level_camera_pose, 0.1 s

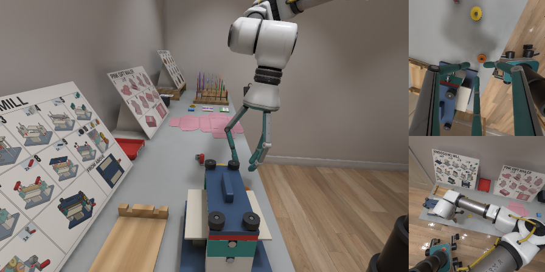R 123 264 475, -11 99 -6, 96 9 -25, 38, tips 0 -26 199, 22 13 199, -22 12 199. Base. Camera 364, 2 38 92, 100 -5 0
R531566369489599494596509475038t500500500i500500500m500500500 B500500500

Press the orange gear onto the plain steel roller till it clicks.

R532577369489599494596509474039i500499500
